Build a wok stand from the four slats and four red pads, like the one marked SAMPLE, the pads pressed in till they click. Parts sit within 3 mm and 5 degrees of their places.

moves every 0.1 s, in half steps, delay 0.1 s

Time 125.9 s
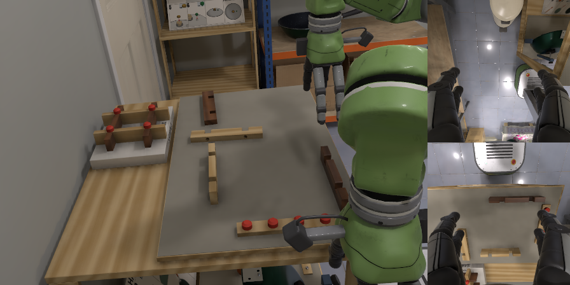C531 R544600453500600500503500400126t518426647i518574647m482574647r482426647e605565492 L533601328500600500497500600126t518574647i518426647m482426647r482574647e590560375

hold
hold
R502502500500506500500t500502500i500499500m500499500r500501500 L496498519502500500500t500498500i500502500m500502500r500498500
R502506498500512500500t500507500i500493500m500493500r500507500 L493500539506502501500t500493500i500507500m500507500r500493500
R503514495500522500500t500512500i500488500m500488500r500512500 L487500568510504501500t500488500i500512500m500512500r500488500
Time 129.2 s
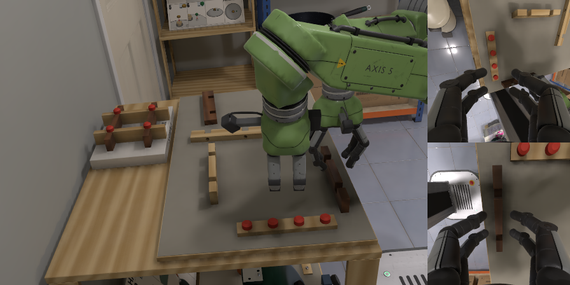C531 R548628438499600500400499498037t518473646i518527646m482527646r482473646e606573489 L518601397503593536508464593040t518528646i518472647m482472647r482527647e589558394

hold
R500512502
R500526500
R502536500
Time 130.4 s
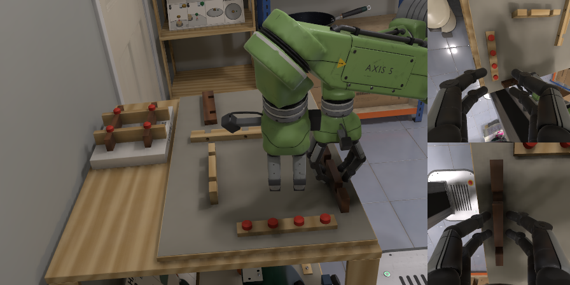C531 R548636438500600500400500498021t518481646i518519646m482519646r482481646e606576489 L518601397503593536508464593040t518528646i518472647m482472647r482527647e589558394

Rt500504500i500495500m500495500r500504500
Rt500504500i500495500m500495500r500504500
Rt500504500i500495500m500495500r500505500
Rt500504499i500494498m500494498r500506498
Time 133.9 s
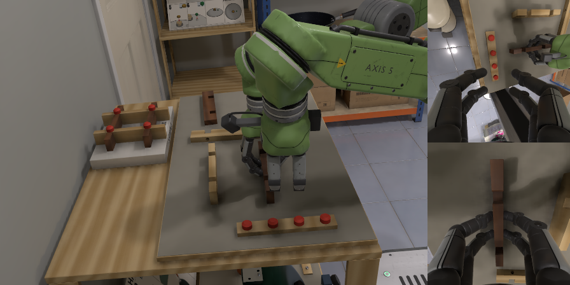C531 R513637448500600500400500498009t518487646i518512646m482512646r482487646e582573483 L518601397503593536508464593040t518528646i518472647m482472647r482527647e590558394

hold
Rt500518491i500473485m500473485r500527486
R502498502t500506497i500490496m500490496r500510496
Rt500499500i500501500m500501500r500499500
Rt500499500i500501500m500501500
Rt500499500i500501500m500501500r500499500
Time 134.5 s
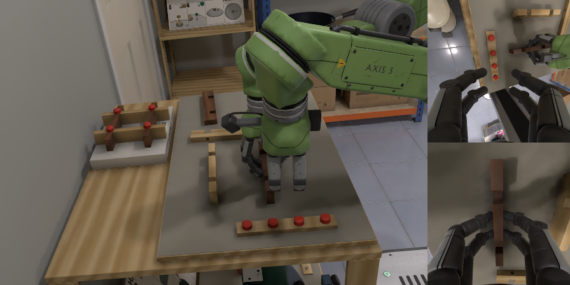C531 R513637448500600500400500498014t518485646i518515646m482515646r482485646e582573483 L518601397503593536508464593040t518528646i518472647m482472647r482527647e590558394

R500496502t500498500i500502500m500501500r500499500
R500484502t500494500i500506500m500506500r500495500
R499468504t500490500i500511500m500511500r500489500 L501498504
R496452513i500509500r500491500 L500500516502500500500
R492444527t500499500i500503500m500503500r500497500 L496500533504502499500
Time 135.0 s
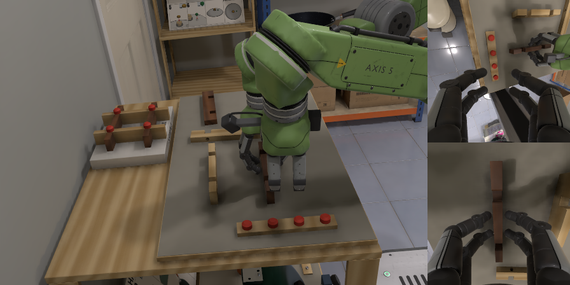C531 R512632449500600500400500497029t518477646i518522646m482522646r482478646e582571483 L518601397503593536508464593040t518528646i518472647m482472647r482527647e590558394

R483458551500498500500t500496500i500505500m500505500r500495500 L489502556508504499500
R473478570t500491500i500510500m500509500r500491500 L484502577512504498500
R466498589t500488500i500512500m500512500r500488500 L480500594514504498500
R463506596 L479498600516504500500
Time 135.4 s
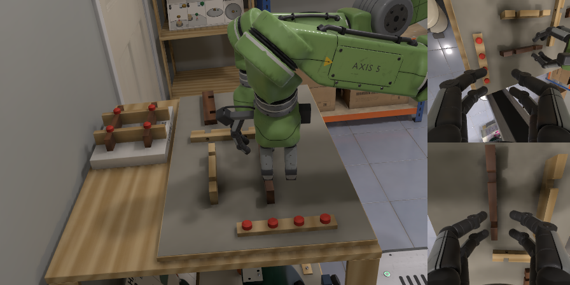C531 R508625460499600500400499497045t518469646i518530647m482530647r482470646e580569488 L516601410505591542510458590040t518528646i518472647m482472647r482527647e587558397

R459510600500498500500 L483498599516504500500
R457508599 L485496599516506500500
R459508598 L483498599516506500500
R459508596502498502500 L482502601516504498500
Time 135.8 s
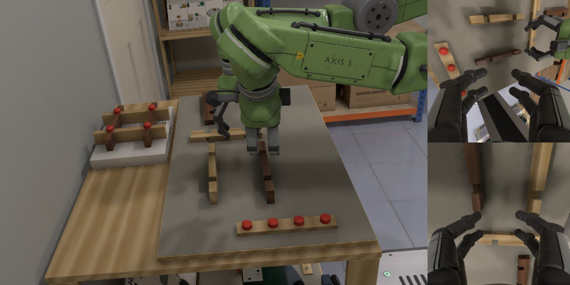C531 R499627481500600499400500496056t518464646i518536646m482536646r482464646e574569495 L511601431508586551513448585040t518528646i518472647m482472647r482528647e582558402

R459508596 L482502601516504498500
R459508598500498502500 L481502599518504498500
R459506598 L481500597518504500500
R459504596500498502500 L481500597516504500500
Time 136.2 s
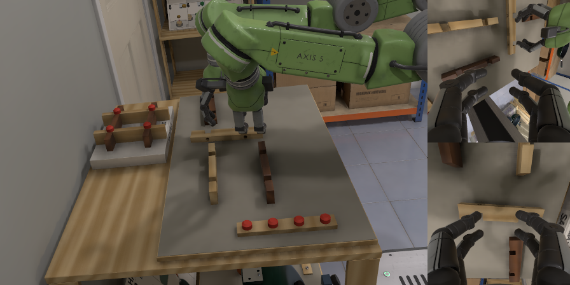C531 R489630501500600499400500494057t518464646i518536646m482536646r482463646e566567503 L507602452512579560514439578040t518528646i518472647m482472647r482528647e576558408

R460506592 L483500595516504498500
R463508584502498502500 L484500589516502498500
R472504564 L487500568512502500500
R483500541 L492498545508502501500
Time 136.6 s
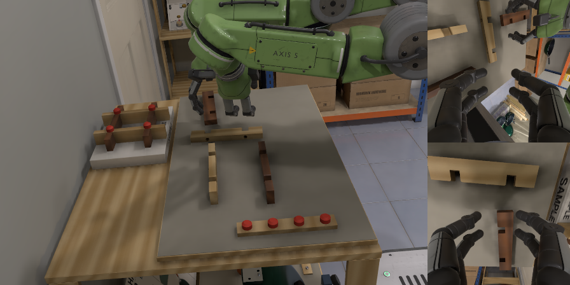C531 R481631520500600499400500493057t518464646i518537646m482536646r482463646e557562511 L503602472516572567515431571040t518528646i518472647m482472647r482528647e569557415

R492496517 L497498521
hold
hold
hold
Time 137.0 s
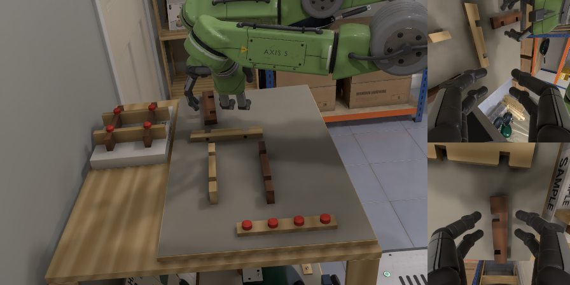C531 R479631524500600500400500493057t518464646i518537646m482536646r482463646e555561512 L502602477516571569516429569040t518528646i518472647m482472647r482528647e568557416

L502498500
hold
hold
L504496497
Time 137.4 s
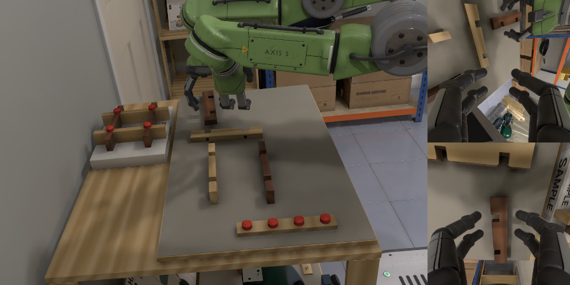C531 R479631524500600500400500493057t518464646i518537646m482536646r482463646e555561512 L502602477516571569516429569040t518528646i518472647m482472647r482528647e568557416

R503498495
hold
hold
hold
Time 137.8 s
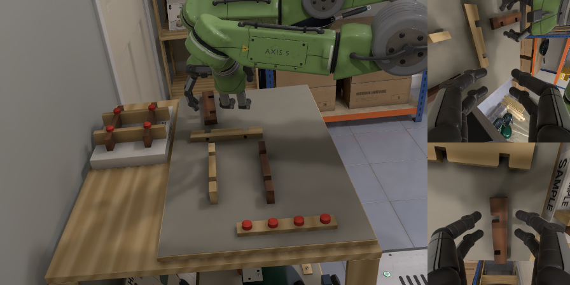C531 R479631524499600500400499493057t518464646i518537646m482536646r482463646e556562512 L502602477516571569516429569040t518528646i518472647m482472647r482528647e568557416

R502512500
R500526502
R500534502
R500536500500498500500t500502500i500497500m500497500r500503500
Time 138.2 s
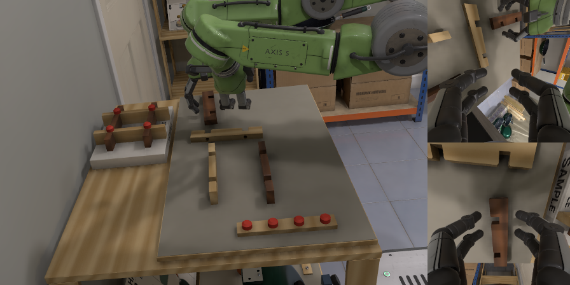C531 R479635524500600500400500493057t518464646i518537646m482536646r482463646e554562512 L502602476516571569516429569040t518528646i518472647m482472647r482528647e568557416

R502526498t500504500i500495500m500495500r500505500
R502512498t500504500
R502502500t500504500i500495500m500495500r500505500
Rt500504500i500495500m500495500r500505500
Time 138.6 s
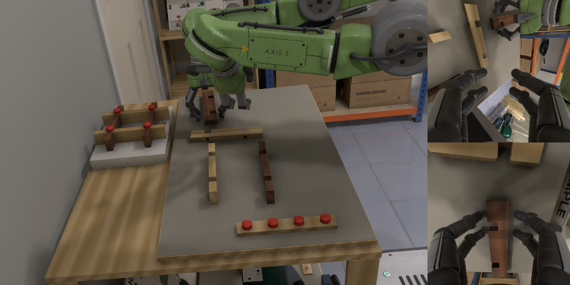C531 R478640524500600500400500492050t518467646i518533646m482533646r482467646e554563512 L502602477516571569516429569040t518528646i518472647m482472647r482528647e568557416

Rt500504500i500495500m500495500r500505500
Rt500504500i500495500m500495500r500505500
Rt500504500i500495500m500495500r500504500
Rt500504500i500495500m500495500r500504500
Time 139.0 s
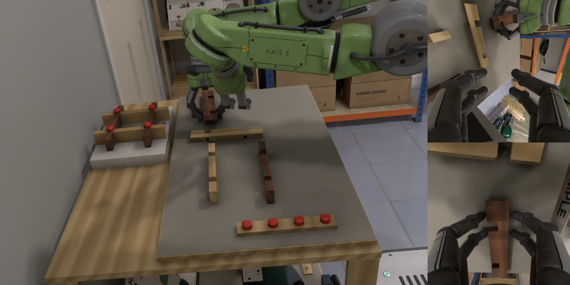C531 R478640524500600500400500492038t518472646i518527646m482526646r482473646e554563512 L502602477516571569516429569040t518528646i518472647m482472647r482528647e568557416

Rt500504500i500495500m500495500r500505500
Rt500501500i500500501m500499500r500499500
R504498497t500509498i500486496m500486496r500514496
Rt500519493i500472488m500472488r500529488
R504488497t500526488i500462480m500462480r500539481
R504474499m500463481
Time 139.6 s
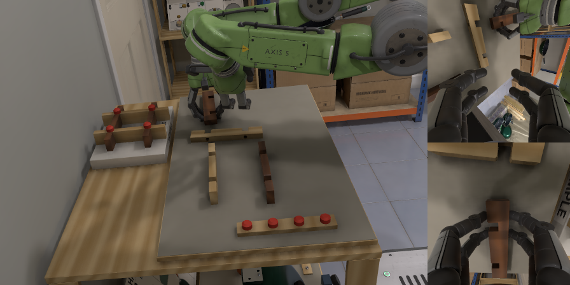C531 R478640524500600500400500492030t518476646i518523646m482522646r482476646e554563512 L502602477516571569516429569040t518528646i518472647m482472647r482528647e568557416

R504454497502504500500m500464482r500537482
R505434493502508498500t500524490
R506426487499514496500
R508434483499522492500
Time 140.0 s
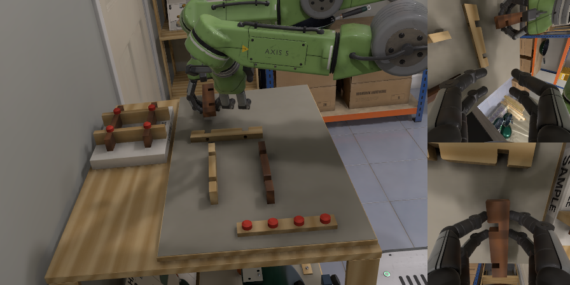C531 R479630523500600500400500496029t518477645i518522646m482522646r482477646e555559511 L502602477516571569516429569040t518528646i518472647m482472647r482528647e568557416

R509448479501528490500e481464495
R509460477500534488500e479472493
R511472474498536486500e477474495
R509478477496536486500e473476498
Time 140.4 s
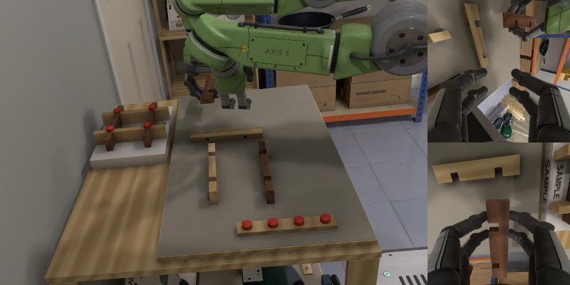C531 R480621520506600499401506514029t518477645i518522646m482522646r482477646e553555510 L502602476516571569516429569040t518528646i518472647m482472647r482528647e568557416

R509482477494536487500e474482502 Le496500501
R509486479494536485500
R509486479494536487500
R509488481494536487500
